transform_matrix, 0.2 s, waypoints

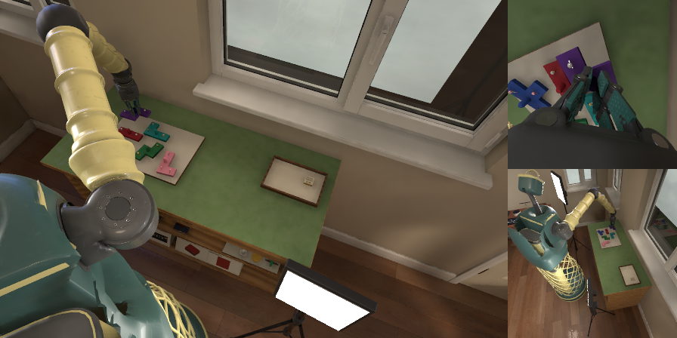R 870 -358 104, 1 0 -100, 6 -100 0, 13. Base. Camera -307 -286 1200, 48 -31 -82, -47 -88 6
matrix: 0.998 0.059 0.006 0.870 0.059 -0.998 0.003 -0.358 0.006 -0.003 -1.000 0.104; gripper: 0.013
base: 0.000 0.000 0.000

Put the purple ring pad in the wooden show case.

matrix: 0.999 0.050 -0.002 0.833 0.050 -0.999 -0.001 -0.386 -0.002 0.001 -1.000 0.125; gripper: 0.000
